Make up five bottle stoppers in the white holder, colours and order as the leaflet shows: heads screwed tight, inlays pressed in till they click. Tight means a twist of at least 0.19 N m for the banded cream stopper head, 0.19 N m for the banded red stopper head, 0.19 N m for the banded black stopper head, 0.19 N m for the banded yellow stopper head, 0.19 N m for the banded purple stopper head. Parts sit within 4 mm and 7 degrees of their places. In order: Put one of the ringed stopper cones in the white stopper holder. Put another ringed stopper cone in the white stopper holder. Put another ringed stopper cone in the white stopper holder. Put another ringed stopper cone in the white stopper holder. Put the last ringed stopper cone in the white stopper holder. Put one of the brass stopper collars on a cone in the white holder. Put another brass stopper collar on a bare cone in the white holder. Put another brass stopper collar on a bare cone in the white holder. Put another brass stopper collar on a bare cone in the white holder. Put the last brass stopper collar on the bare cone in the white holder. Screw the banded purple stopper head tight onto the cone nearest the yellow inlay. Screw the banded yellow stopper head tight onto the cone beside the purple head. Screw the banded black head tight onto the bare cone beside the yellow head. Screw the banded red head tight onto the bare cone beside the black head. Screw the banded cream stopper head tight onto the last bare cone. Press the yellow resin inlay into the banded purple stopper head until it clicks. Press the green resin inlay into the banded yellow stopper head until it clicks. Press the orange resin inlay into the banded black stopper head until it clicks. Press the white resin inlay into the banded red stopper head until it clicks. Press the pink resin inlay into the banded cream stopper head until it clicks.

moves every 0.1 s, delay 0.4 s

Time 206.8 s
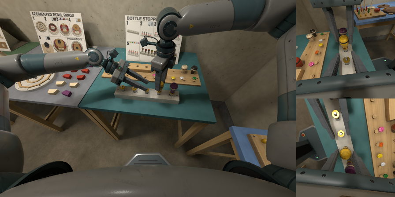C554 R514594340500600500541500591050e598517330 L498596342584553489487500401042e364553313

R501499499500417500500
R500499499500417500500e500516504
R501500499500417500500
R501499499500418500500
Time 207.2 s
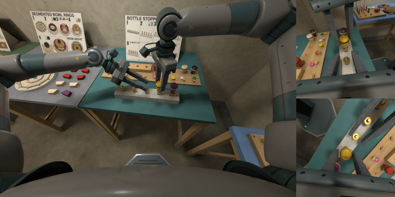C554 R514594340500600500456500590050e598523332 L498596342584553489487500401042e364553313

R501499499500420500500
R500499499500421500500e497515504
R500500499500421500500
R500500499500421500500
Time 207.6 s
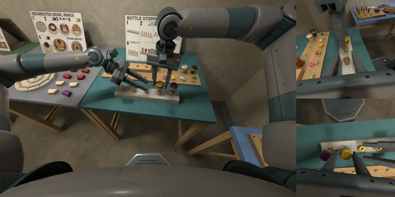C554 R514594340500600500401500513050e599529333 L498595342584553489487500401042e364553313

R500499499500421500500e497513503
R501499499500435500500
R501499499501454500460
R501499499501475500460
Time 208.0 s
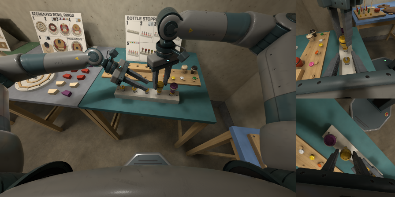C554 R514594340500600500424500435050e598534334 L498596342584553489487500401042e364553313

R501500499501488500490
R500500499500496500490
R500500499500499500490
hold
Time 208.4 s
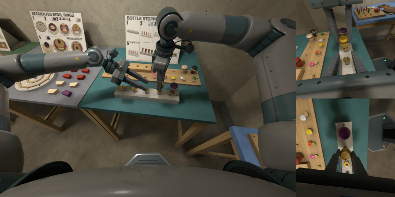C554 R514594340500600500472500404039e598536334 L498596342584553489487500401042e364553313

hold
hold
hold
R501502499500523500500
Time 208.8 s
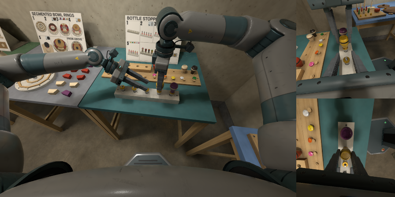C554 R514594340500600500475500403039e598536335 L498596342584553489487500401042e364553313

R501505499500546500500e501496499
R501505499500566500500e502492498
R501505499500575500500
R501505499500578500500
R501505499500579500500
R501505499500579500500e501490498
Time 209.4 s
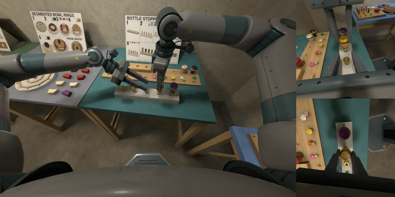C554 R514594340500600500459500409039e598536335 L498596342584553489487500401042e364553313

R501505499500580500500e501490498
R501505499500580500500e501490498
R502505499500580500500e500491498
R502505499500580500500e501488497
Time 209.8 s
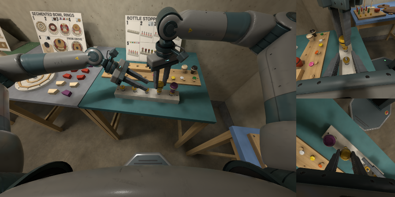C554 R514594340500600500406500465039e598532334 L498595342584553489487500401042e365553313

R502505499500582500500
R501505499500583500500
R501504499500584500500
R501504499500584500500e499487497
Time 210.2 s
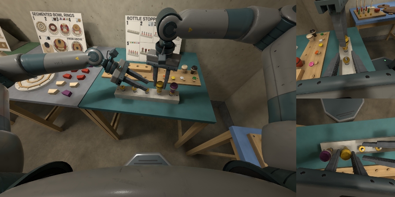C554 R514594340500600500416500555039e598527333 L498596342584553489487500401042e365553313

R501504499500584500500e499485496
R501504499500583500500e499484496
R501504499500583500500e498484496
R502504499500584500500e497485496
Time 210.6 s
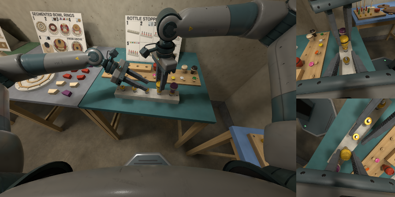C554 R514594340500600500487500599039e598522332 L498596342584553489487500401042e365553313

R502504499500584500500e497484495
R502504499500584500500e496483495
R501504499500584500500e495482495
R501504499500584499500e492482496
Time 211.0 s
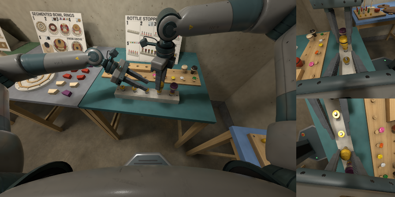C554 R514594340500600500568500574039e598517330 L498596342584553489487500401042e365553313

R501504499500584499500e492481495
R501504499499584499500e492482495
R501504499500584500500e492480494
R502503499500572500500e492482494
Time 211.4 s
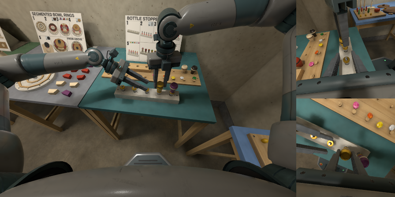C554 R514594340499600500600501495039e597511328 L498596342584553489487500401042e365553313

R502501498500552500500
R502500498500531500515
R501499499500516499511
hold
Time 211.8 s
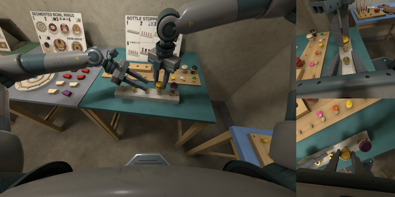C554 R514594341500600500568500427039e595506327 L498596342584553489487500401042e365553313

R500498499
R501499498500501500500
hold
R501500499
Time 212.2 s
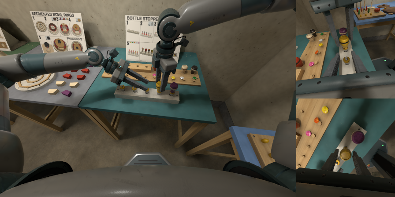C554 R514595340500600500529500404050e594502325 L498596342584553489487500401042e365553313

hold
hold
R500498499500476500500
R500498499500452500500
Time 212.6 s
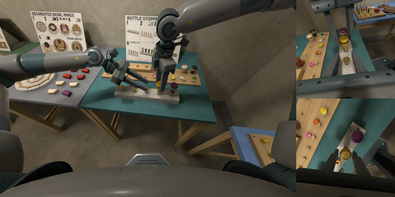C554 R514594340500600500527500404050e594501325 L498595342584553489487500401042e365553313

R501498499500432500500
R501499499500424500500e507523509
R501499499500421500500
R500500499500420500500
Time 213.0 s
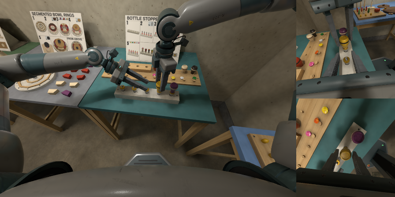C554 R514594340500600500536500407050e594501325 L498595342584553489487500401042e365553313

R501500499500419500500
R501500499500419500500e504522507
R501499499500419500500
R500499499500419501500
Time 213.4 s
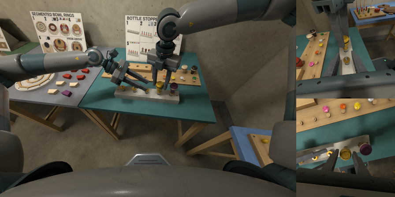C554 R514594340500600500595500470050e596510328 L498596342584553489487500401042e364553313

R500499499500419500500e503520506
R500499499500419500500
R501499499500419500500
R501500499500419500500e501519505
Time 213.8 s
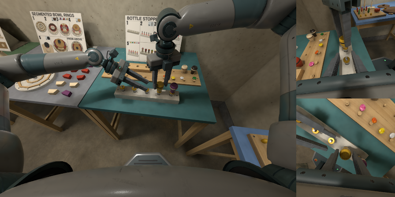C554 R514594340500600500585500552050e597516330 L498596342584553489487500401042e364553313

R501500499500419500500
R501500499500419500500
R501500499500419500500e500516504
R500499499500419500500 L501500499
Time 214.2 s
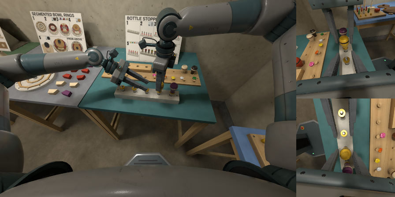C554 R514594340500600500517500599050e598522331 L498596342584553489487500401042e365553313

R500499499500419500500 L507503498
R500499499500419500500 L514507498
R501500499500419500500e499515503 L523512497
R501500500500419500500 L529516496
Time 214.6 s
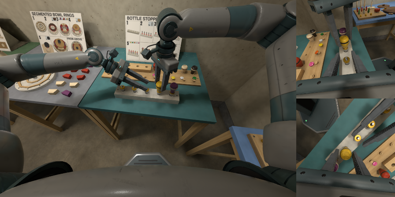C554 R514594340500600500445500583050e598526332 L498596342584553489487500401042e364553313

R501499499500419500500 L532518495
R500499499500419500500 L532519495
R500499499500419500500e498513503 L529518495501500500500
R500500499500423500500 L525516496
